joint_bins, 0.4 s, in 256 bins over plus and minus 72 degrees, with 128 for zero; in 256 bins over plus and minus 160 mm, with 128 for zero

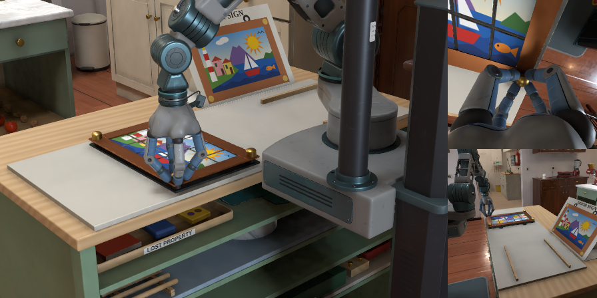R joints 34 -104 32 107 0 41 -83, 330 269 849, 0 0 -100, -89 46 0, 20, tips 0 -19 156, 20 0 156, 0 19 157, -19 0 156. Torso joints 590. Base. Camera -838 1086 1493, 72 -58 -38, -64 -77 -2

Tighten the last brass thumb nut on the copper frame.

131 126 129 126 127 129 219 7 128 128 128 128 128 128 128 128 128 128 128 128 127 128 128 128
